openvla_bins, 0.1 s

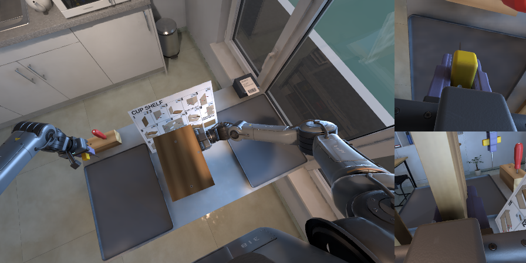R -68 70 764, -93 33 -14, -36 -88 31, 20. L -506 101 786, 1 33 94, 91 -38 13, 26. Base. Camera 964, 0 -33 -94

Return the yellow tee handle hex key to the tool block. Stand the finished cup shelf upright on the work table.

132 132 127 128 128 128 0 128 128 128 128 128 128 0 133 131 128
